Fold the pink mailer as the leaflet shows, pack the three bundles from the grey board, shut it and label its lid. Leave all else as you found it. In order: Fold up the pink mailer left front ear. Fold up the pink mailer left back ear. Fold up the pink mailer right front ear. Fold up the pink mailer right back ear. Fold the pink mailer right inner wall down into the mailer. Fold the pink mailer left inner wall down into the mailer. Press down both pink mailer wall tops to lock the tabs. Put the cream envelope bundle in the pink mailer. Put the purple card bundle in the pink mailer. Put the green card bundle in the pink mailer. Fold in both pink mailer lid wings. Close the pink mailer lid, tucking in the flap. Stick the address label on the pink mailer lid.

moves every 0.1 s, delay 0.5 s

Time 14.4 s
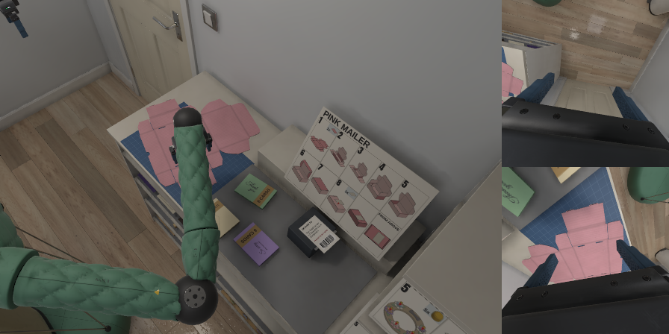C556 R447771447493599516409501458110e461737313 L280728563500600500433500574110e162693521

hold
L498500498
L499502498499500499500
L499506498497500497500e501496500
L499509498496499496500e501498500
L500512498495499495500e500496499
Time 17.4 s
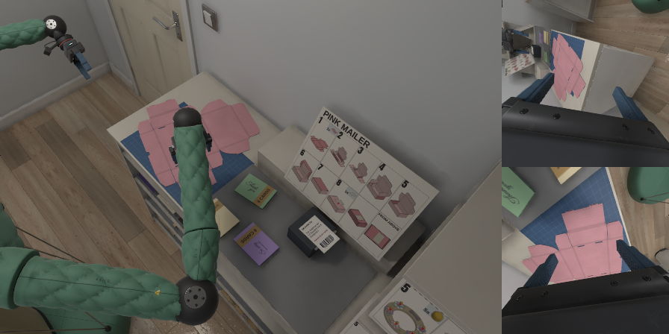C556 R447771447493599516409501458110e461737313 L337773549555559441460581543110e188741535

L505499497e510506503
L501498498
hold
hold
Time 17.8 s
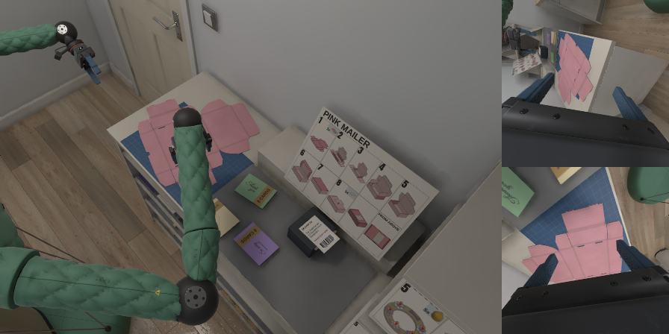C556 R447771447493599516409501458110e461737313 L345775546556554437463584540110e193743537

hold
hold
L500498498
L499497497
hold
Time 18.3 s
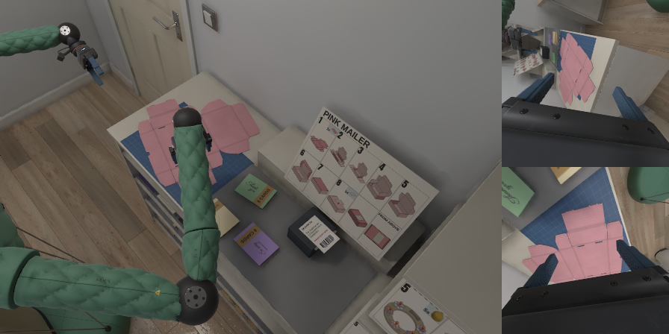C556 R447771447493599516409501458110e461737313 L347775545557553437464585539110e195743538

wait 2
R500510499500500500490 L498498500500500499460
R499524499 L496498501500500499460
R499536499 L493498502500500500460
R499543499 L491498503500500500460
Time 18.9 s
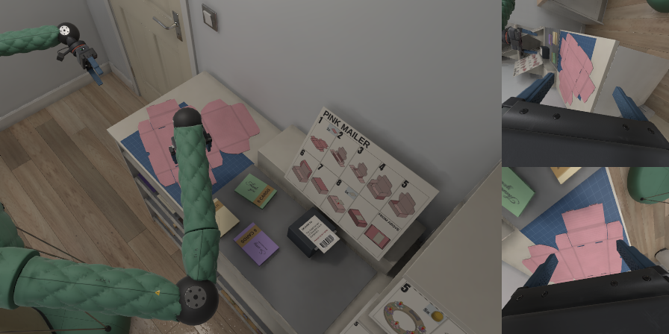C556 R447771447493599516409501458110e461737313 L347774545557553437464585539110e195743538

R499547499e496518501 L491498504500500500460
R499546499 L491498504500500500464
R500546499501501500500 L490499504
R501544498 L491500504
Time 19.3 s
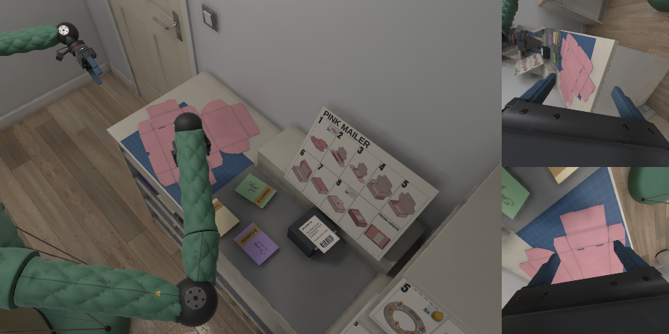C556 R447781447493599516409501458100e460742312 L345774546557553437465585539083e194743538

R500533498 L493502503
R499519499 L494504502
R499510498 L497506501
R499505498 L500508499
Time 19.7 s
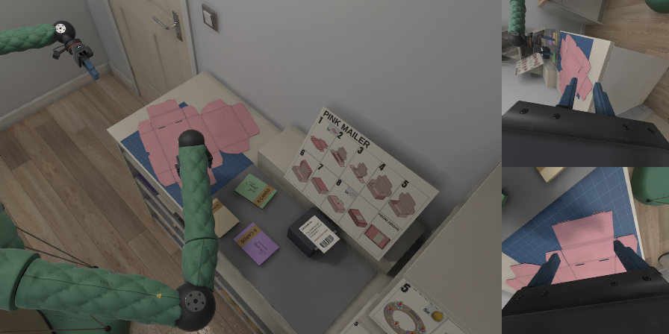C556 R447799448493599516409501458100e458747312 L341774548557553437465585539030e192742537

L502509497
R499505499 L504509497500499500500
R498505503500498500500 L505508497
R496505510500496500500 L505507496500500500500
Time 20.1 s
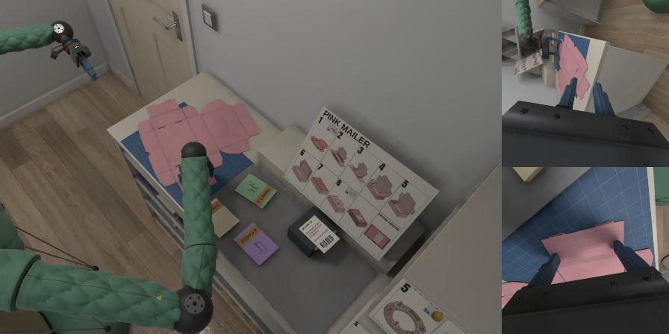C556 R447812447493598517409501458100e456754311 L338777550557553437465585539030e190741536

R493505517500495500500 L505507496
R491505522500494500500 L505508497
R491505524501493500500 L505507497
R491505524501493500500e499505529 L505506496
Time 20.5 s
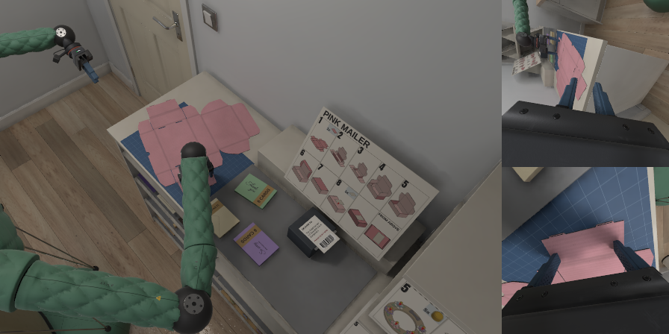C556 R447812448493598516410501457100e456754312 L340781549558553437464585539030e191743536

R491504523501493501500e499504529 L505506495
R491504522501493501500 L505507496e510506503
R490504523501493500500 L505507496
R491504523501493500500 L505506496
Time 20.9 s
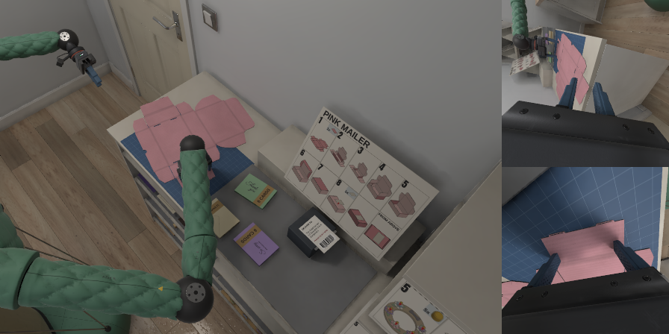C556 R444812456492599515414501450100e456755321 L342785548557552437465585539030e193746536

R491504523501493501500 L504505496
R492504522501494501500 L503503497
R492504517501495500500 L502502497
R494504512501496500500 L501501497
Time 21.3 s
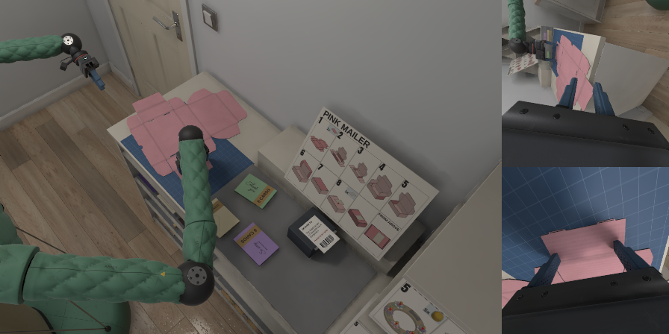C556 R441812467491599514419501441100e456756332 L344789547557552437465585539030e194747537

R496504506 L501500498
hold
R499503500
hold
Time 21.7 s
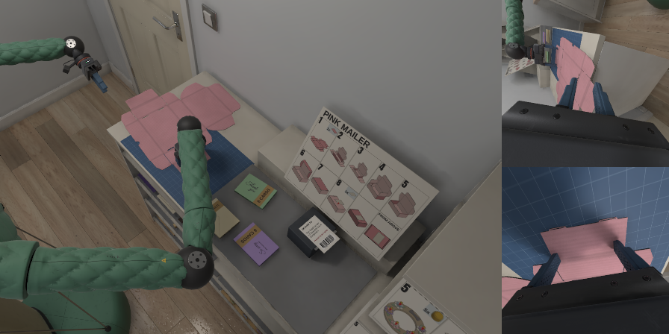C556 R438812476490599513425501434100e455756342 L346791546557552437464585539030e196749537

hold
R499504502501499501500 L501498499
R499504504501498501500
R500504506500497500500 L502499500
R500505507500497500500 L503499501
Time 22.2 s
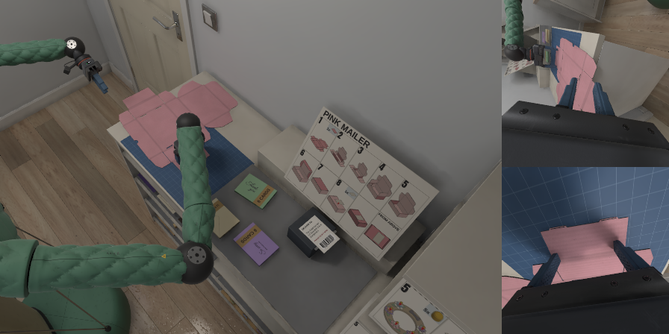C556 R437812478489599513426501433100e455757344 L346792546557552437464585539030e196749537

R499505508501496500500 L503498500
R499505507501496500500 L502498500
R500505505501497501500
R500505503501498501500
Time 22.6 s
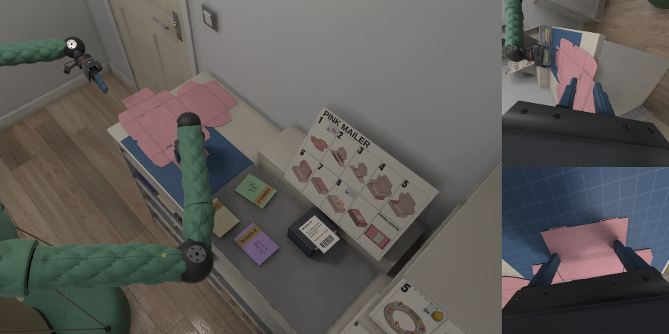C556 R437812479489599513427501431100e455757345 L346792546557553437464585539030e196749537

hold
R500505500500499500500
hold
hold
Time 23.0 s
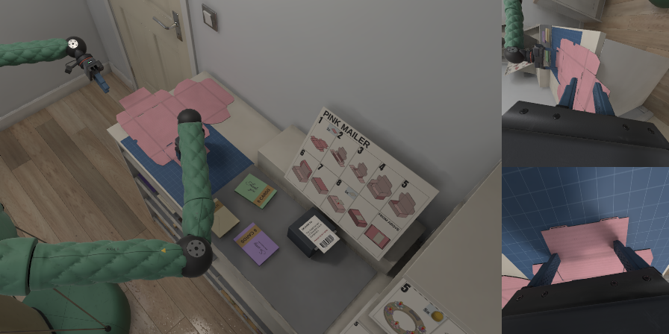C556 R438812482488599512431501428100e454757349 L347792546557552437464585539030e197750537

L500506495496500496500
L501515492491500492500
L501525489486500488500
L501530487483500484500
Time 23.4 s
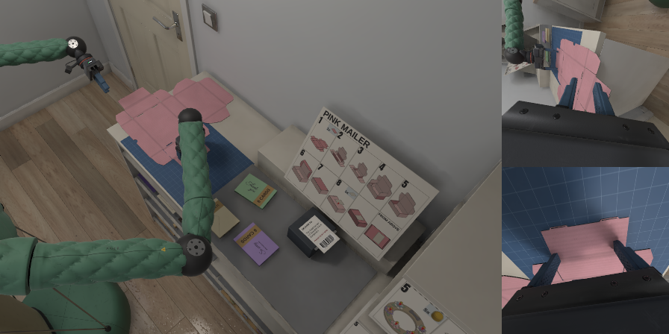C556 R438812483488599512431501427100e454756349 L347792546557552437464585539030e197750537

L502532484482500483500
L504530480483500484500
L511522475487500487500e517549480
L517513473491500492500e519549478
